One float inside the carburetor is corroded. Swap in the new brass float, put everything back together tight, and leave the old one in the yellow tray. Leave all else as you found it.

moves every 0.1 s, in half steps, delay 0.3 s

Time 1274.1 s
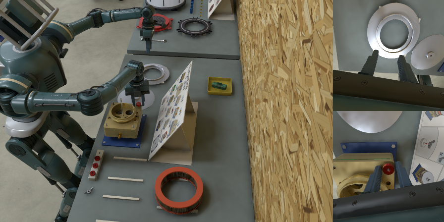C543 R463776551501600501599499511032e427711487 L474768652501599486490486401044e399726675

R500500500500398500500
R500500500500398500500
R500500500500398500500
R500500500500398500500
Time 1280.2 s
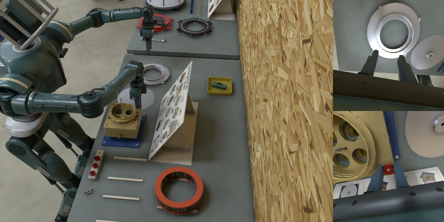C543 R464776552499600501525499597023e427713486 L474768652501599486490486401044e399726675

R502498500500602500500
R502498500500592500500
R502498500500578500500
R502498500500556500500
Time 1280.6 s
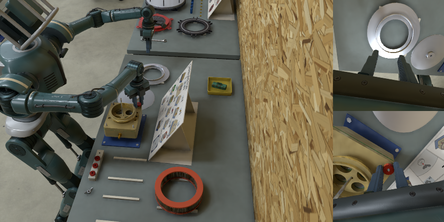C543 R464776551500600502586499551023e427713486 L474768652501599486490486401044e399726675

R502498500500534500500e500490502
R500498500500516500500
hold
hold
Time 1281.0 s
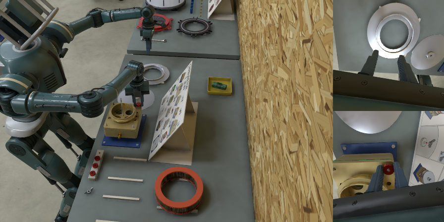C543 R463776551501600502600499502023e427713486 L474768652501599486490486401044e399726675

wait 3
R502496500
hold
hold
R502496500500500500514
R502496500500500500508
hold
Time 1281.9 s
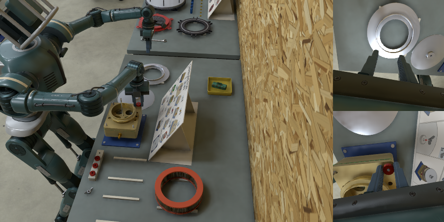C543 R463776551501600501600499497023e427712486 L474768652501599486490486401044e399725675

hold
hold
hold
R498502500500494500500
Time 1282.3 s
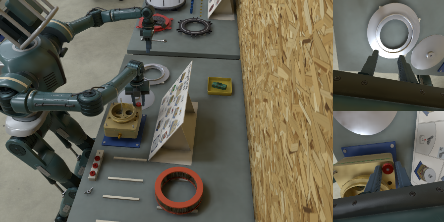C543 R463775551501600502600499497031e427712487 L474768652501599486490486401044e399725675

R498502500500484500500
R500500500500466500500
R500500500500442500500
R500500500500422500500
R500500500500408500500
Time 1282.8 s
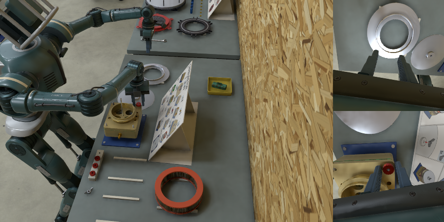C543 R463776551501600502600499507031e427712487 L474768652501599486490486401044e399725675

R500500500500400498500
R500500500500398498500
R500500500500398500500
R500500500500398500500
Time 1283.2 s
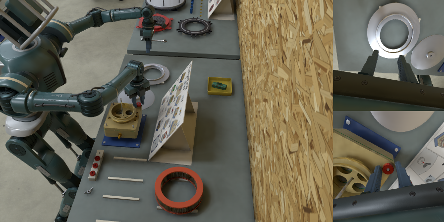C543 R464776552500600502577499564031e427712487 L474768652501599486490486401044e399725675

R500500500500396500500
R500500500500396500500
R500500500500398500500
R500500500500398500500
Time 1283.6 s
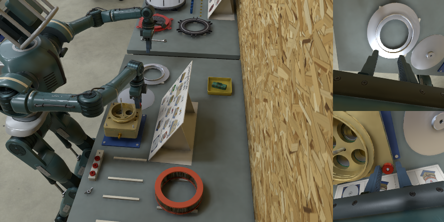C543 R464775552499600502509498600031e427713486 L474768652501599486490486401044e399725675

R500500500500398500500
R500500500500398500500
R500500500500398500500
R500500500500398500500
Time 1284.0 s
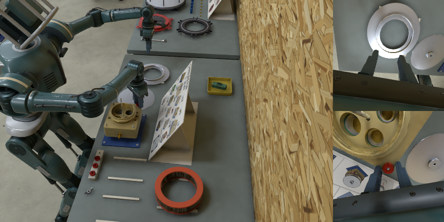C543 R464775553498600500436499577031e427713486 L474768652501599486490486401044e399725675

R500500500500396500500
R500500500500396500500
R500500500500398500500
R500500502500398500500
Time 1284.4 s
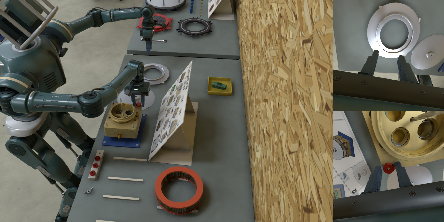C543 R463776553498600499400499509031e427713487 L474768652501599486490486401044e399725675

R500500500500398500500
R500500500500398500500
R500500500500398500500
R500500500500398500500
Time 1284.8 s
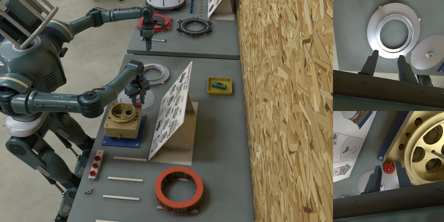C543 R463776553500600498423499436031e427714487 L474768652501599486490486401044e399725675

R500500500500398500500
R500500498500398500500
R500500498500404500500
R500500500500414500500
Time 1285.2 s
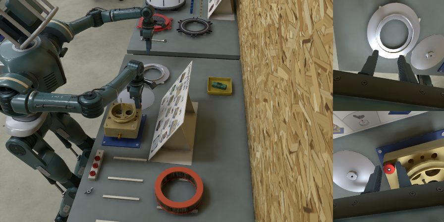C543 R462776552501600499491499400031e427714487 L474768652501599486490486401044e399725675

R500500500500432500500
R500500500500456500500
R500500500500476500500
hold
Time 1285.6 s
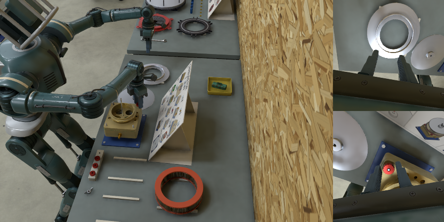C543 R462776552502600500557499418031e427714486 L474768652501599486490486401044e399725675

hold
R500500500498500500468
hold
hold
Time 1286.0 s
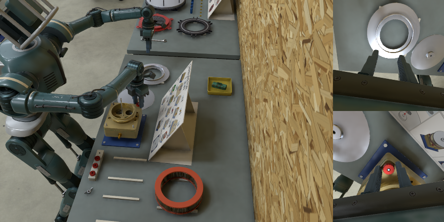C543 R463776552502600500569499428031e427714486 L474768652501599486490486401044e399725675

hold
R500500500500502500500
R500500500502512500500
R500500502502526500500
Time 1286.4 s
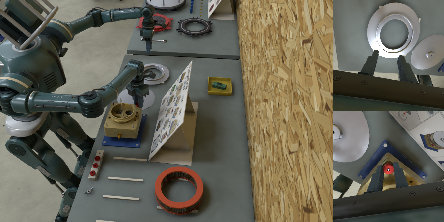C543 R463776552502600499569498428023e427714487 L474768652501599486490486401044e399725675

R500500502500546500500
R500500502500568500500
R500500500500586500500
R498500500500598500500
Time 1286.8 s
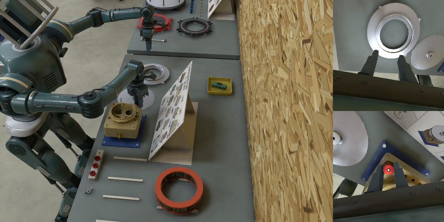C543 R463776552502600499558498419023e427714487 L474768652501599486490486401044e399725675

R498500502500602500500
R498500502500602500500
R498500502500602500500
R498500502500602500500
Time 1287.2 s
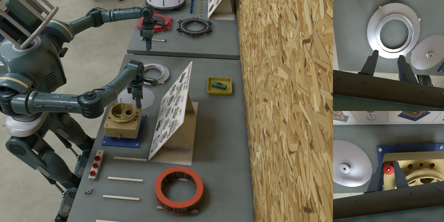C543 R462776552501600498494498400023e427714487 L474768652501599486490486401044e399725675

R500500502500602500500
R500500504500602500500
R500500504502602500500
R500500504502602500500
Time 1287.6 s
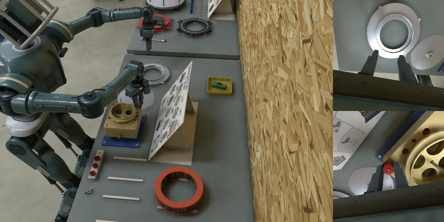C543 R463776553500600498425498433023e427714487 L474768652501599486490486401044e399725675

R500500504500602500500e500492500
R500500504500602500500
R500500504500602500500
R500500504502602498500
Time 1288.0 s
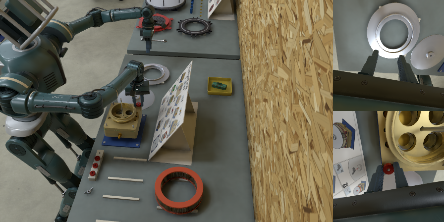C543 R463776553498600499400498506023e427714486 L474768652501599486490486401044e399725675

R502500504502604498500
R502500504500602500500
R502500504500602500500
R502500504500604498500
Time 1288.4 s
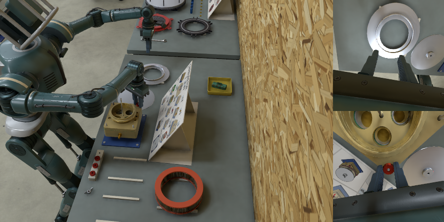C543 R464776553498600500433499574023e427713486 L474768652501599486490486401044e399725675

R502500504500604498500
R502500502500602498500
R502500502500602498500
R502500502500602500500
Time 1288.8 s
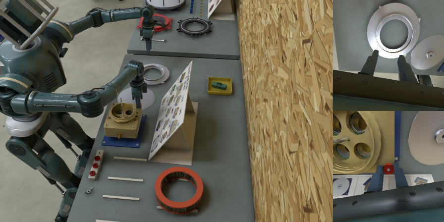C543 R464776552499600501506499600023e427713486 L474768652501599486490486401044e399725675

R502500502500602500500
R502500502500600500500
R502500502500592500500
R502498502500578500500
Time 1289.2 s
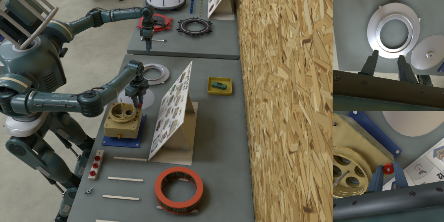C543 R464776552500600502575499566023e427713487 L474768652501599486490486401044e399725675

R502498500500556500500
R502498500500534500500
R502498500500516500500
hold
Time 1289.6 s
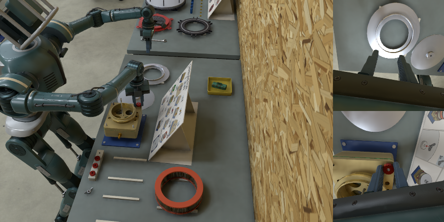C543 R463776551501600501600499508023e427712487 L474768652501599486490486401044e399725675

hold
R502498500500500500514
R502498500500500500509
hold
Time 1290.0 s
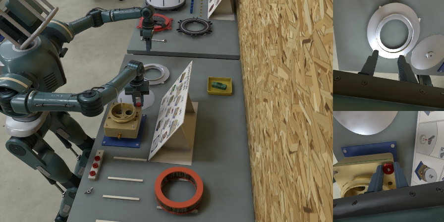C543 R463776551501600501600499497023e427712487 L474768652501599486490486401044e399725675

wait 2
R498502500
R498502500500498500500
R500502500500488500500
R500500500500474500500
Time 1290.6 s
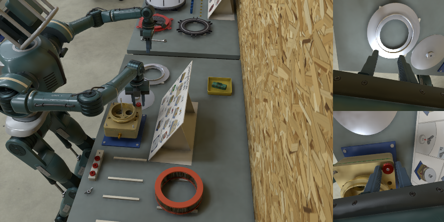C543 R463775551501600501600499497032e427712487 L474768652501599486490486401044e399725675

R500500500500452500500
R500500500500432500500
R500500500500414500500
R500500500500402500500
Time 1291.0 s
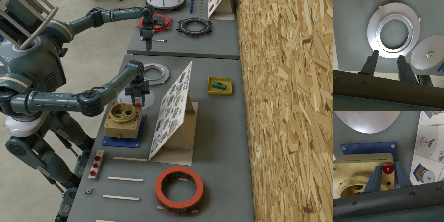C543 R463776551501600501600499507032e427712487 L474768652501599486490486401044e399725675

R500500500500396500500
R500500500500394500500
R500500500500396500500
R500500500500396500500
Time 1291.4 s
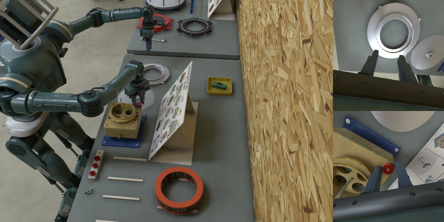C543 R464776552500600502576499565032e427713487 L474768652501599486490486401044e399725675

R500500500500396500500
R500502500500396500500
R500502500500396500500
R500500500500396500500
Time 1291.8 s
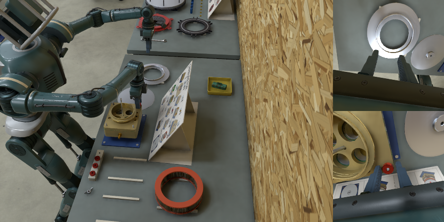C543 R464776552499600501506499600032e427713487 L474768652501599486490486401044e399725675

R500498500500396500500
R500500502500396500500
R500500502500396500500
R500500500500396502500
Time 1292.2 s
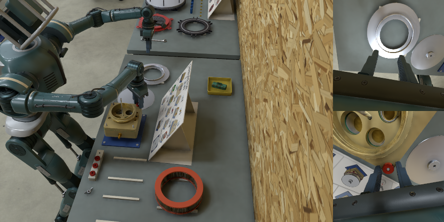C543 R464776553498600500433499574032e427714487 L474768652501599486490486401044e399725675

R500500500500406502500
R500500500500420500500
R500500500500442500500
R500500500500466500500
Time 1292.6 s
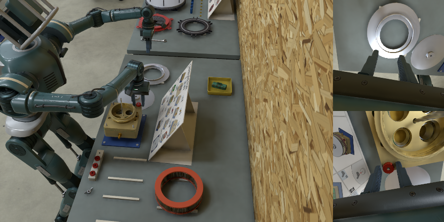C543 R463776553499600499400499504032e427714487 L474768652501599486490486401044e399725675

R500500500500484500500
hold
hold
R500500500500502500468
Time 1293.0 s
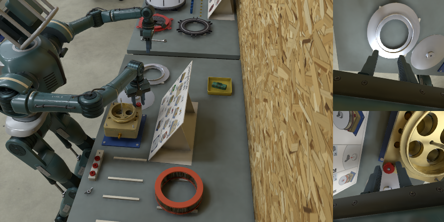C543 R463776553499600498408498460032e427714487 L474768652501599486490486401044e399725675

hold
hold
hold
hold
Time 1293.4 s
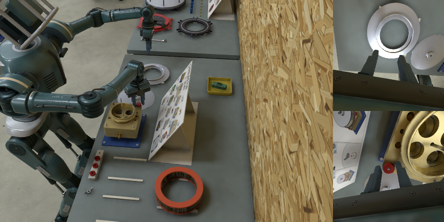C543 R463776553499600498409498458027e427714487 L474768652501599486490486401044e399725675

hold
R502500500500506500500
R502500500500516500500
R502500500500530500500
R502500500500544500500
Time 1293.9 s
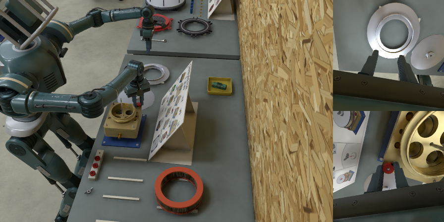C543 R463776553499600498409498459023e427714487 L474768652501599486490486401044e399725675

R502500500500556500500
R502500500500562500500
R502500500500564498500
R502500500500564498500
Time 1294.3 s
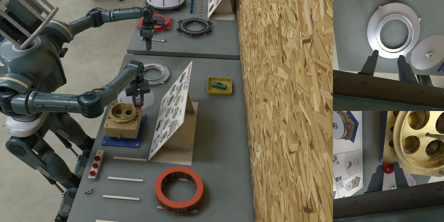C543 R463776553498600498401498484023e427714487 L474768652501599486490486401044e399725675

R500500500500558500500
R500500500500550500500
R500500500500534500500
R500500500500520500500
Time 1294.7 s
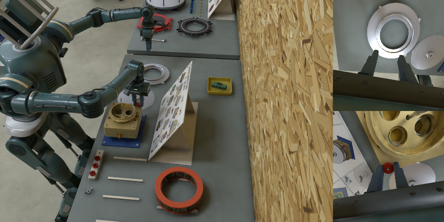C543 R463776553498600499405498532023e427714487 L474768652501599486490486401044e399725675

R500500500500510500500
hold
hold
hold
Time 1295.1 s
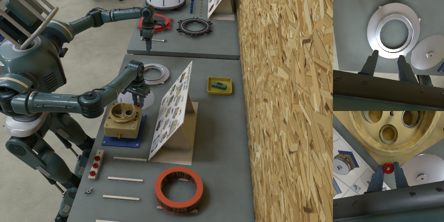C543 R464776553498600500415498553023e427714487 L474768652501599486490486401044e399725675

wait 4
R500502500500506500500
R500502500500516500500
R498502500500530500500
R498502500500544500500
R498502500500556500500
